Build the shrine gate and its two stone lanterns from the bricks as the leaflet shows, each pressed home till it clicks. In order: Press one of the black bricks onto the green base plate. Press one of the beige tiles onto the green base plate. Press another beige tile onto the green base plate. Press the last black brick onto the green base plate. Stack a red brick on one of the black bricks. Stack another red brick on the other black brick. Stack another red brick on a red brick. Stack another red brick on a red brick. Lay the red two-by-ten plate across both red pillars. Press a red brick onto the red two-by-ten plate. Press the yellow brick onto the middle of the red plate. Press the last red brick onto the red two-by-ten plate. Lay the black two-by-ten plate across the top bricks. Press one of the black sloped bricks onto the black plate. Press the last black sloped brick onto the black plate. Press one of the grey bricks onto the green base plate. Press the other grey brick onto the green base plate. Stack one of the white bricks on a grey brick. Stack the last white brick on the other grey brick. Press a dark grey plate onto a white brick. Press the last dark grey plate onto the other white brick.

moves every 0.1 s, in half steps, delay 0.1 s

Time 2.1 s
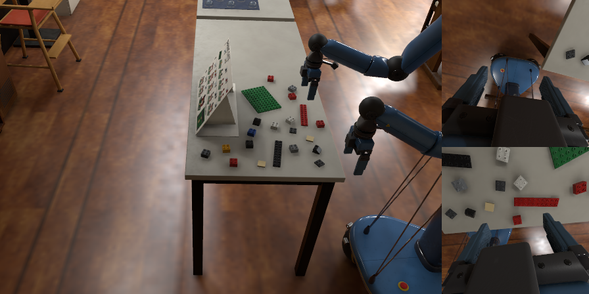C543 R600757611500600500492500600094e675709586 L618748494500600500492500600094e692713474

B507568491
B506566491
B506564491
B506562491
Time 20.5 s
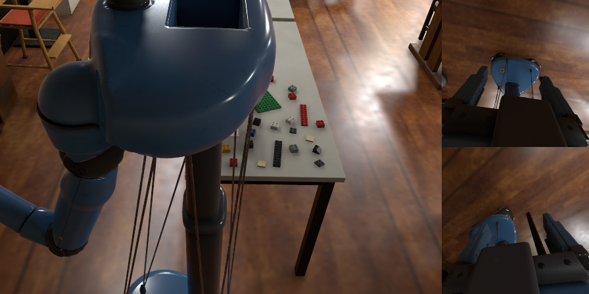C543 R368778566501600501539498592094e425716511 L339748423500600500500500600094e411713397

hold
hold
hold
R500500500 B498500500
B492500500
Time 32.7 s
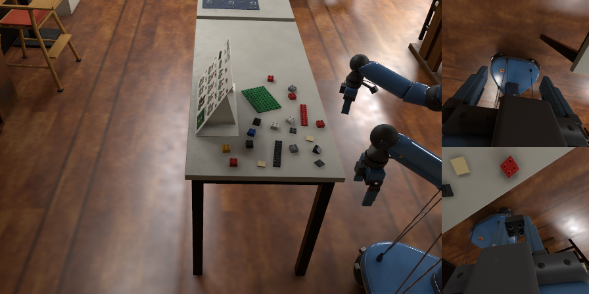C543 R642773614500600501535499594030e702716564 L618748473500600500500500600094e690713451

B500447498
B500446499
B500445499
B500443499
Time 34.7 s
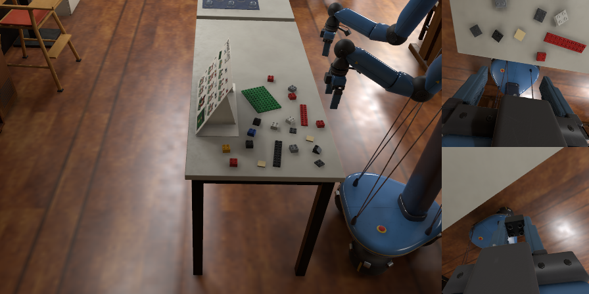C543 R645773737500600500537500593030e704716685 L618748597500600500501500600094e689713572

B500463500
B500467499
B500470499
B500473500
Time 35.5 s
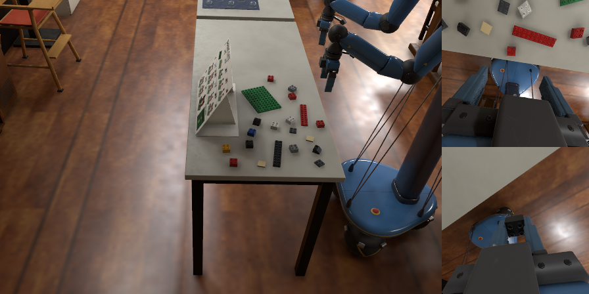C543 R645773763500600500537500593030e704716708 L618748622500600500502500600094e690713595

B500491500
B500495500
hold
B502499500
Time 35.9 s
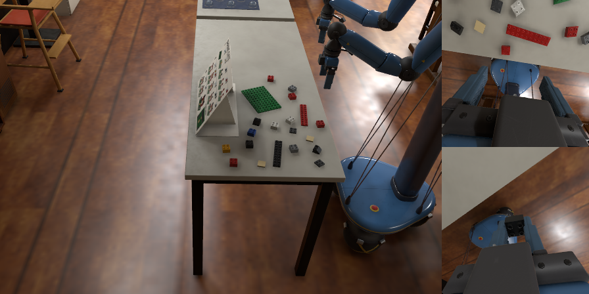C543 R646773767500600500537500593030e704716713 L618748627500600500502500600094e690713600

B507498500
B513497501
B517496502
B521494502
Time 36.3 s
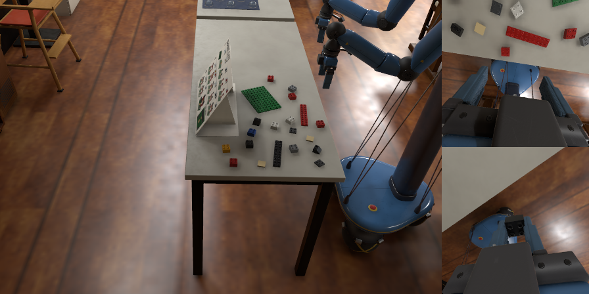C543 R643772767500600501537500593030e701716713 L616748627500600500501500600094e687713600

B525494501
B528493501
B530493502
B533492503
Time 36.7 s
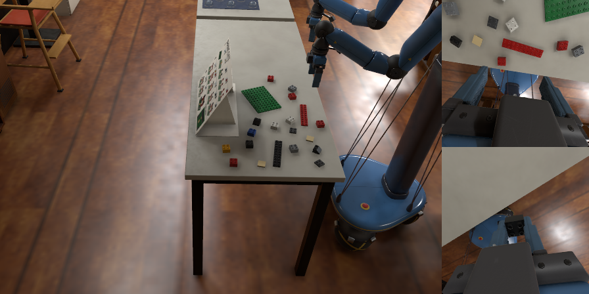C543 R629773771500600500536500593030e687716717 L603748630500600500501500600094e673713604

B535492502
B535492502
B535492503
B535491503
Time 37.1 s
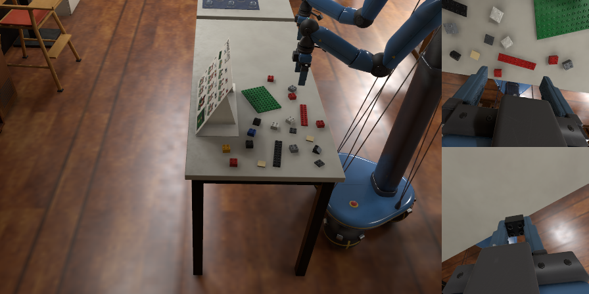C543 R615773773500600500536500593030e675716719 L590748632500600500500500600094e661713606

B534492502
B531493502
B529493502
B526493502
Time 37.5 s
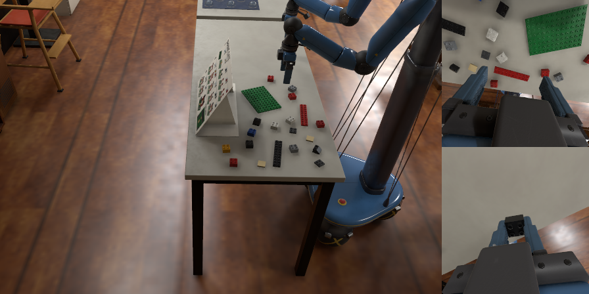C543 R597773776500600500535500594030e656716723 L573748635500600500499500600094e643713610

B523494501
B519496501
B514497501
B509498501
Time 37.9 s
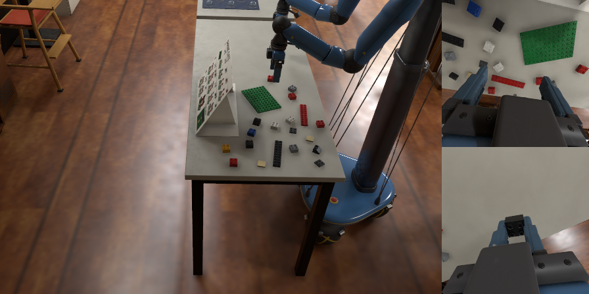C543 R587773778500600500535500594030e647716725 L563748637500600500499500600094e635713612

B505499500
hold
hold
hold
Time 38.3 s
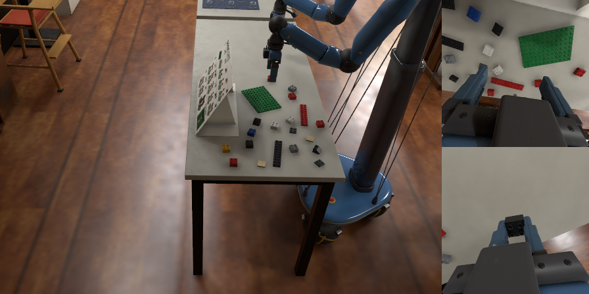C543 R585773778500600500535500594030e645716725 L561748637500600500499500600094e633713612

hold
hold
hold
R500498500 L500504500
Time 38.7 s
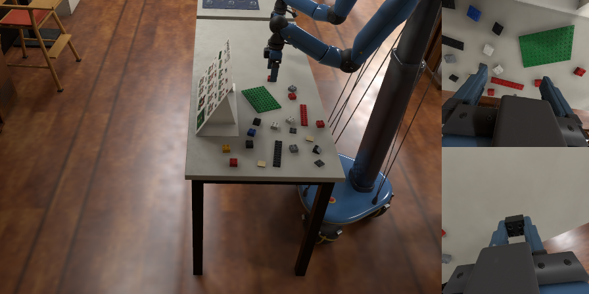C543 R585773778500600500535500594030e645716725 L562748637500600500499500600094e634713612

Re500512500 L501512498e500512500
Re500522500 L503518500e500522500
Re499528502 L500524500e500528500
R500498500e497530503 L499528502e499532502
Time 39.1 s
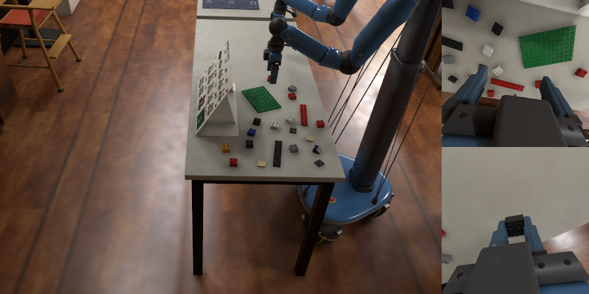C543 R585773778500600501535500594030e645720726 L562752637500600500499500600094e634717612

Re497534503 L500534500e500536500
Re496536505 L500536500e500538500
Re493536505 L500538500e500538500
Re493536505 L500536500e500538500
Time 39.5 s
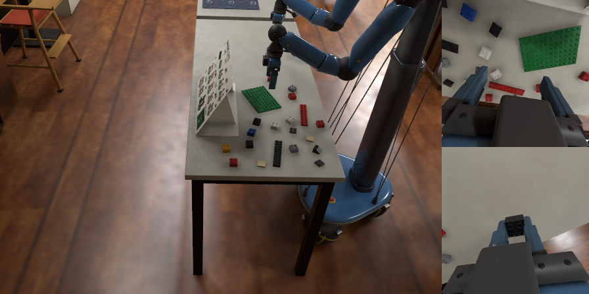C543 R585773778500600501535500594030e645726726 L562759637500600500499500600094e634723612

Re493534505 L500534500e500536500
R500500500e493530505 L500530500e500532500
Re493524505 L500526500e500526500
R500500500e496518505 L501520498e500520500
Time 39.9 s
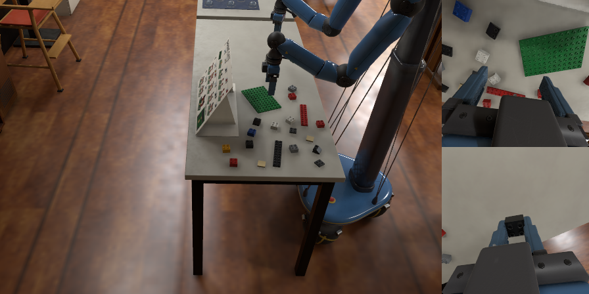C543 R585773778500600501535500594030e644734727 L561766637500600500499500600094e634731612

L501512498
hold
hold
hold
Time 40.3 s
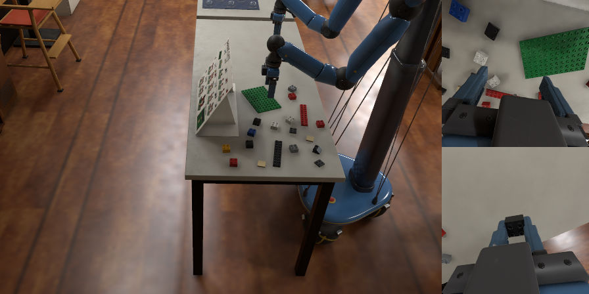C543 R585773778500600500535500594030e643736728 L561769637500600500499500600094e634734612

hold
L509504489500502500460
L523508477500504500460
L537508463500506500460
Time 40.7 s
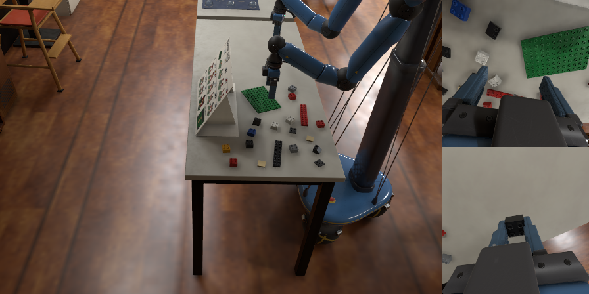C543 R585773778500600500535500594030e643736727 L564770635500600500500500600094e636735611

L548510451500508500500
L556516442500510500500
L561518439500510500472
L564518439498510499500
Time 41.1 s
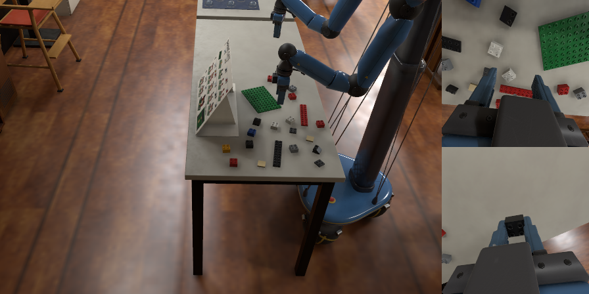C543 R585773778500600500535500594030e643736727 L574773624500600500507500600057e646738606

L564520439498510499500
L562520438500510500500
R500500500 L561520436500512500500
L561524439498512499500
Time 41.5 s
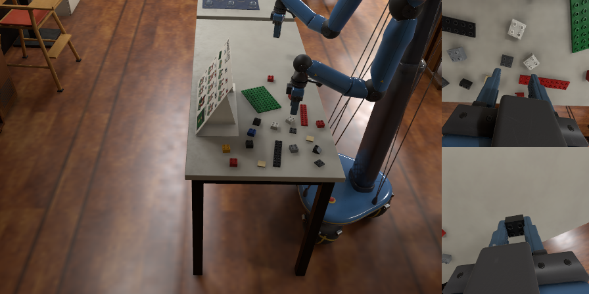C543 R585773778500600500535500594030e643736727 L590778609500600501516499599050e667740601

L561528442498512499500
L555532447497512500500
L545534454499512502500
L535536467500512500500
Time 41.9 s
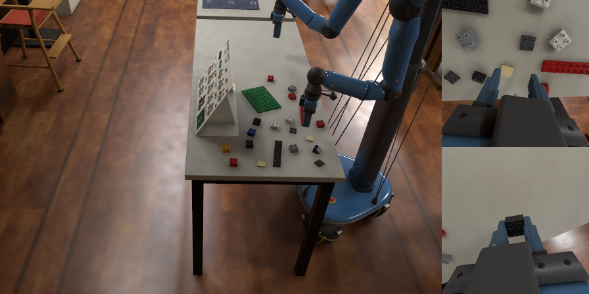C543 R585773778500600500535500594030e643736727 L601784598500600500524500597050e678739602

L525538477498512499500
L513532485498510499500
L507522492500506500500
L503512497
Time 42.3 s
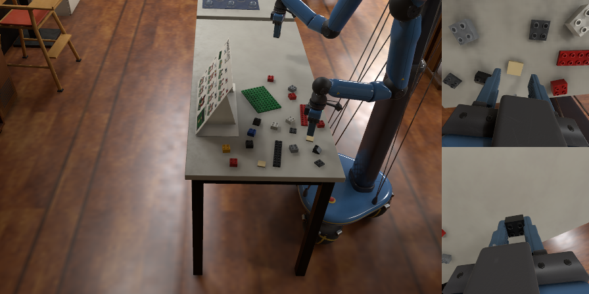C543 R585773778500600500535500594030e643736727 L606792593500600501533499595050e685738604

hold
hold
hold
L502516501500502500500
L504532501
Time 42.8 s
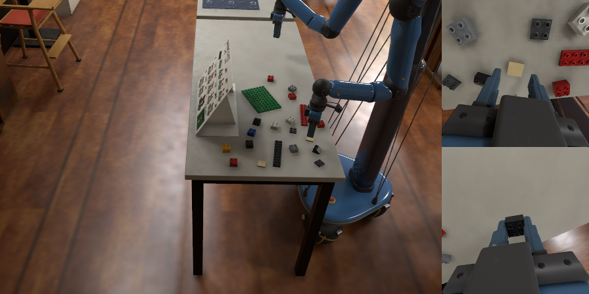C543 R585773778500600500535500594030e643736727 L606792593500600500533500595050e685738604

L504534501
L504530501499502502500
L502524501
L500516500500500500500
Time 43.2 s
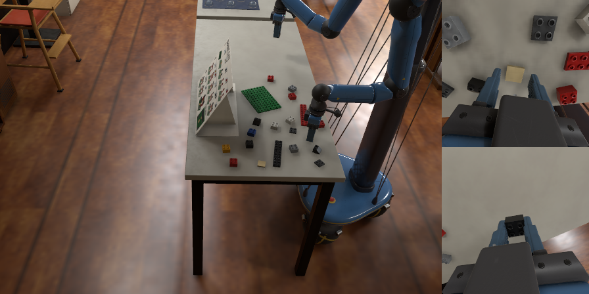C543 R585773778500600500535500594030e643736727 L607799594500600500534500594050e686738604

L500508500
hold
hold
L500498500500500500460
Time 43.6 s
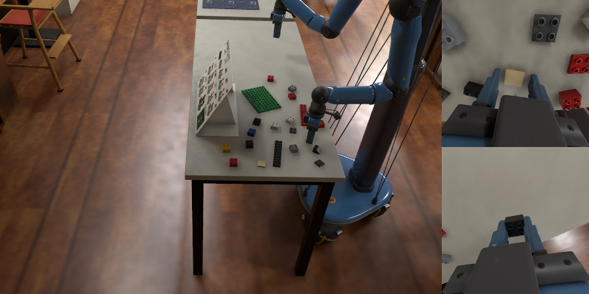C543 R585773778500600500535500594030e643736727 L607802594500600500534500594050e686738604

L500498500500500500460
L500500500500500500460
L500500500500500500460
L500500500500500500469
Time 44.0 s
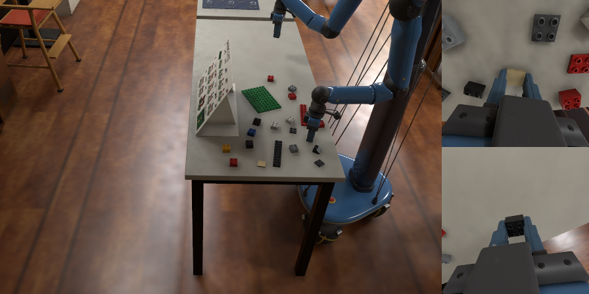C543 R585773778500600500535500594030e643736727 L607802594500600500534500594031e686738604

hold
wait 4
L500484500
L500466503
L495452509500494500500
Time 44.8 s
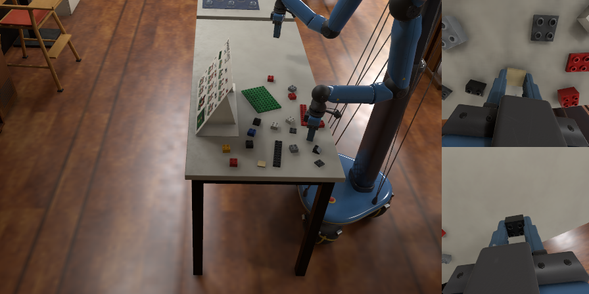C543 R585773778500600500535500594030e643736727 L607799594500600500534500594031e686738604

L488444516500486500500
L475446531500478500500
L462454546501470498500
L452466561501468498500
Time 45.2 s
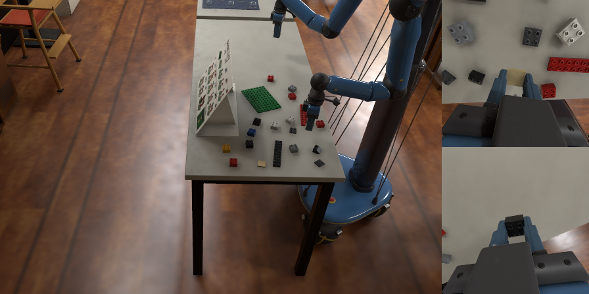C543 R585773778500600500535500594030e643736727 L603788599500600500521501598031e683738602

L447478573500470500500
L446488577500474500500
L444492579503476500500
L442498579503478500500
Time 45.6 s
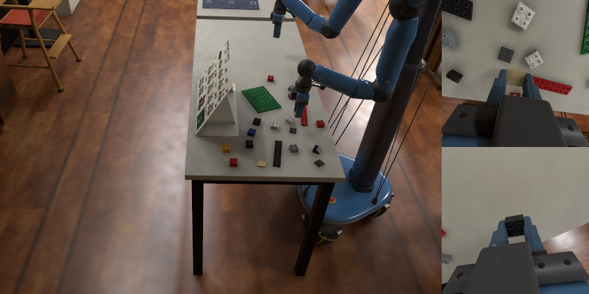C543 R585773778500600501535500594030e643736727 L589783618500600499497501600031e665740601

L442502579502480501500
L443502578502482501500
L443504578502482501500
L443506578502482501500
